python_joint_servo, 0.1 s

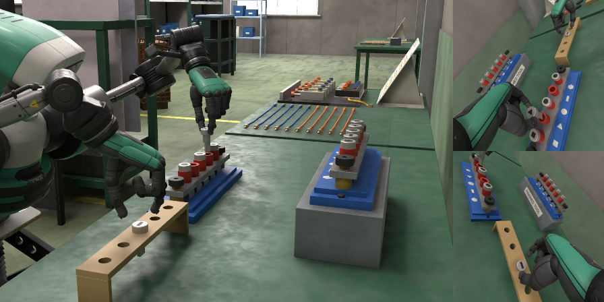R joints 146 73 -99 103 109 -74 -6, 558 -275 99, -1 0 -100, 79 62 -1, 22, tips 15 21 124, 15 73 125, 7 44 74, -10 40 66, -21 39 60. L joints 141 55 -87 107 104 -72 16, 544 118 145, 3 -2 -100, -75 66 -4, 11, tips 16 -29 124, 16 -64 125, 7 -45 62, -10 -43 56, -22 -41 51. Torso joints 78. Base. Camera 913 -1015 410, -26 93 -26, 96 28 0
right.servo_j([2.543, 1.267, -1.735, 1.799, 1.910, -1.285, -0.099])
right.gripper.move(0.022)
right.move_thumb(0.015, 0.021, 0.124)
right.move_index(0.015, 0.073, 0.125)
right.move_middle(0.007, 0.044, 0.074)
right.move_ring(-0.010, 0.040, 0.066)
right.move_little(-0.021, 0.039, 0.060)
left.servo_j([2.462, 0.963, -1.515, 1.875, 1.820, -1.262, 0.279])
left.gripper.move(0.011)
left.move_thumb(0.016, -0.029, 0.124)
left.move_index(0.016, -0.064, 0.125)
left.move_middle(0.007, -0.045, 0.062)
left.move_ring(-0.010, -0.043, 0.056)
left.move_little(-0.022, -0.041, 0.051)
torso.move(0.078)
base.move(0.000, 0.000, 0.000)

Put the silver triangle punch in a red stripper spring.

right.move_middle(0.007, 0.044, 0.073)
left.servo_j([2.462, 0.968, -1.515, 1.879, 1.819, -1.263, 0.283])
left.gripper.move(0.000)
left.move_thumb(0.017, -0.045, 0.120)
left.move_index(0.018, -0.048, 0.120)
left.move_middle(0.006, -0.045, 0.063)
left.move_little(-0.021, -0.041, 0.051)
